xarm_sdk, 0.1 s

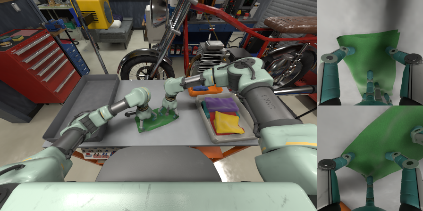R 501 -66 896, 0 0 -100, 69 72 1, 81, tips 0 -49 147, 42 24 147, -42 24 147. L 434 82 896, 0 0 -100, 69 72 0, 81, tips 0 49 147, 42 -24 146, -42 -24 147. Base. Head 0 52. Camera 101 0 1490, 61 0 -79, 0 -100 0
right.set_servo_cartesian([501.1, -66.1, 895.8, 179.7, 0.1, 136.3])
right.set_gripper_position(485)
right.move_thumb(0.0, -48.5, 146.5)
right.move_index(42.2, 23.7, 147.0)
right.move_middle(-42.3, 24.1, 146.7)
left.set_servo_cartesian([434.4, 82.0, 895.5, -179.9, 0.1, 136.1])
left.set_gripper_position(487)
left.move_thumb(0.0, 49.2, 146.6)
left.move_index(41.6, -23.6, 146.4)
left.move_middle(-42.5, -24.5, 146.6)
base.move(0.0, 0.0, 0.0)
head.move(0.0, 52.0)

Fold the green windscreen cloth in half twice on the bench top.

right.set_servo_cartesian([511.3, -57.5, 893.5, 179.7, 0.0, 146.8])
right.set_gripper_position(490)
right.move_index(42.6, 24.8, 146.4)
right.move_middle(-42.8, 25.8, 146.7)
left.set_servo_cartesian([418.7, 76.6, 893.1, -179.8, 0.0, 146.6])
left.set_gripper_position(491)
left.move_thumb(0.0, 48.5, 146.7)
left.move_index(41.5, -24.6, 147.4)
left.move_middle(-42.7, -25.1, 146.7)
base.move(0.0, 0.2, 0.0)
head.move(-0.1, 52.0)
